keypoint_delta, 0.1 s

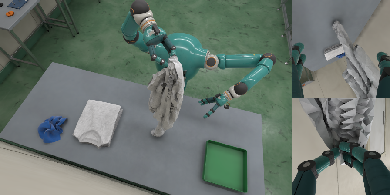R 85 468 395, 45 31 -84, 88 0 48, 0, tips 0 -11 147, 12 5 147, -12 8 148. L 369 939 421, -74 62 -26, -13 -51 -85, 126, tips 0 75 145, 12 -74 147, -12 -74 147. Base. Camera 1218, 1 88 47, 100 -1 0

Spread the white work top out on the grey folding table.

R500500500500499501500499501t500532481i500477487m500475486 L497506498510511495481480513
